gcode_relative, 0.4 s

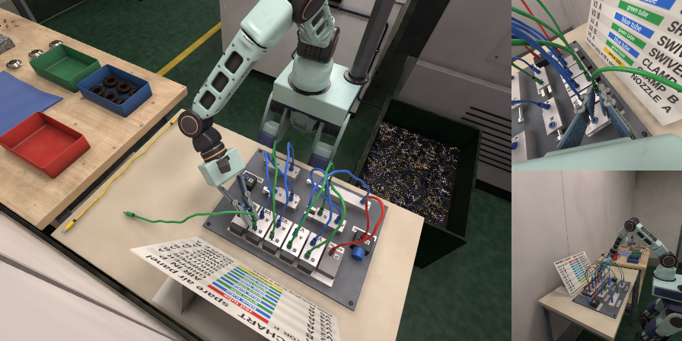R 558 66 953, 25 69 -67, 94 -34 0, 11. Base. Camera 860 223 1651, -51 -25 -82, -49 87 4

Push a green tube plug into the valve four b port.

G91 G1 X0.4 Y-1.0 Z-21.1 A0.1 B-0.1 C-0.1 S0.0
